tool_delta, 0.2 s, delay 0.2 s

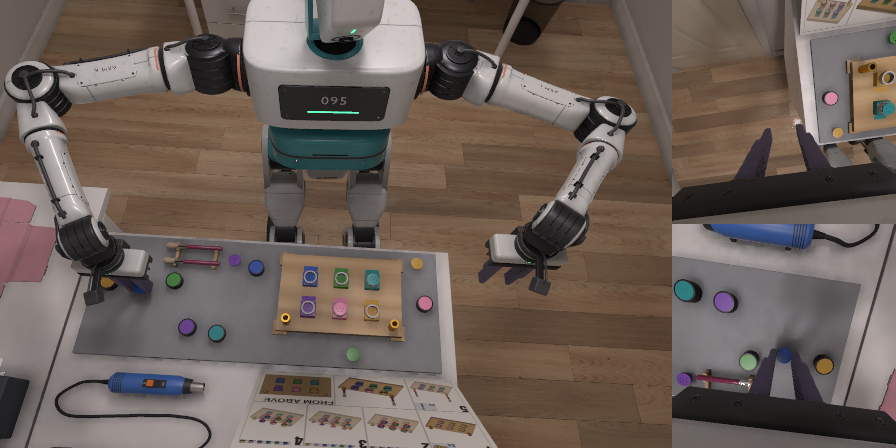R -393 946 294, 0 100 0, -100 0 6, 27. L 380 858 297, 0 100 0, -100 0 5, 45. Base. Camera 989, 4 90 43, 100 -5 0

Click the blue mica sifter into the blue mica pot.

R490417462500500500490 L500500500500500500499 B500500500
